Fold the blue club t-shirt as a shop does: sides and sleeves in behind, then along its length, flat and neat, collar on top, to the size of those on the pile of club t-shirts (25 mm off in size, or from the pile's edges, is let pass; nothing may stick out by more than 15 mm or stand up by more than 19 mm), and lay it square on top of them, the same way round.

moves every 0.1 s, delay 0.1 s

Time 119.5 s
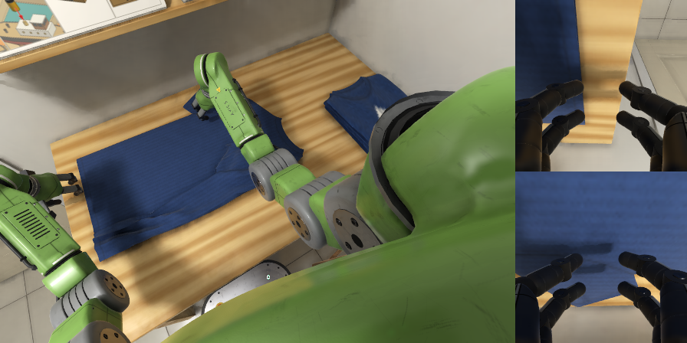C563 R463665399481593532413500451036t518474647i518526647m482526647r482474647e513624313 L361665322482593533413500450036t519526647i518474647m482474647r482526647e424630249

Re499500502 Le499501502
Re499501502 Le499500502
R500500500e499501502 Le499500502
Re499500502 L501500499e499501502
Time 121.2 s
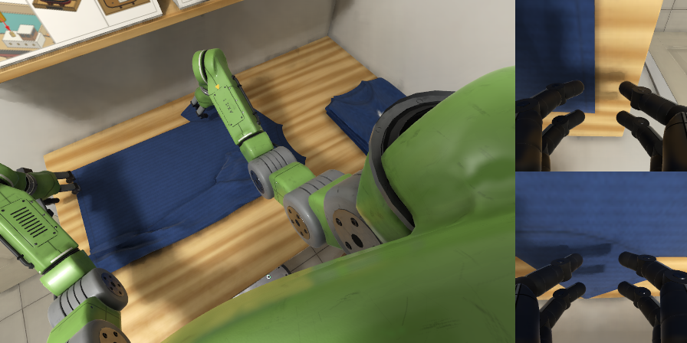C562 R463662399481593533413500450036t518474647i518526647m482526647r482474647e512623312 L361662323482593533413500450036t519526647i518474647m482474647r482526647e424630248

B539491490
B531493492
B521495495
B509498498
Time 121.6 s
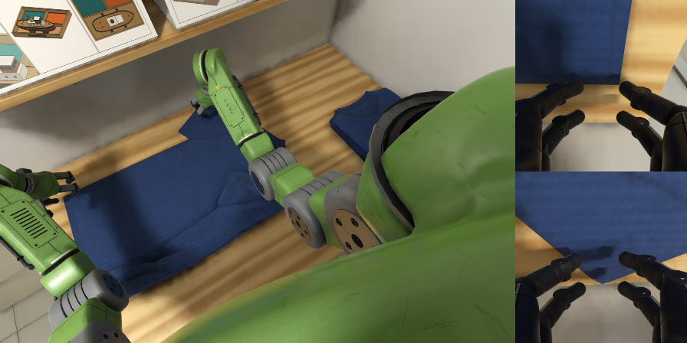C563 R464663398481593532413500450036t518474647i518526647m482526647r482474647e513623310 L362662321482593532413500450036t519526647i518474647m482474647r482526647e425630246

hold
hold
hold
hold
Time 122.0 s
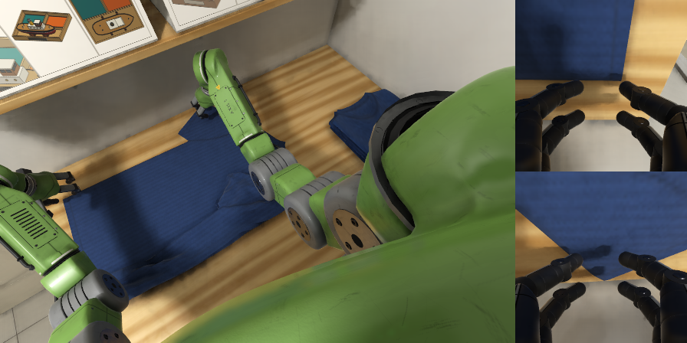C562 R463662399481593533413500450036t518474647i518526647m482526647r482474647e513623314 L362662322481593533413500450036t519526647i518474647m482474647r482526647e424630250

hold
hold
hold
hold
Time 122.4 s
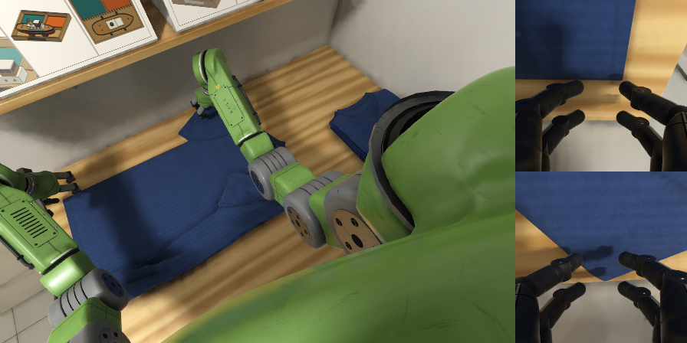C563 R463662398481593532413500450036t518474647i518526647m482526647r482474647e513623313 L362662322482593533413500451036t519526647i518474647m482474647r482526647e424630249

hold
R494502508 L499502502
R487506518 L498506504
R485507521 L497508505
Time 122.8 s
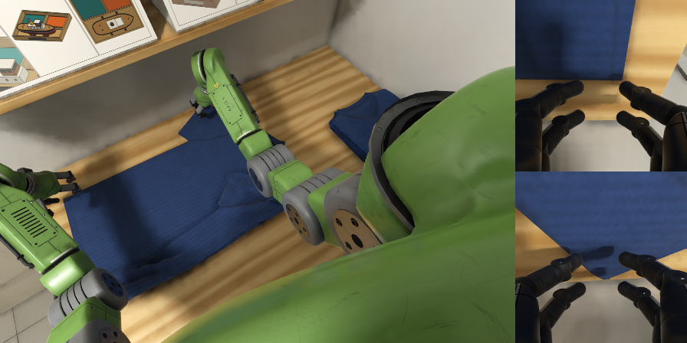C562 R461663402482593532413500450036t518474647i518526647m482526647r482474647e511622315 L361663323482593533413500450036t519526647i518474647m482474647r482526647e424630250

R487507518 L498508504
R490506514 L499506503
R492504512 L499505501
R495504509 L499505501
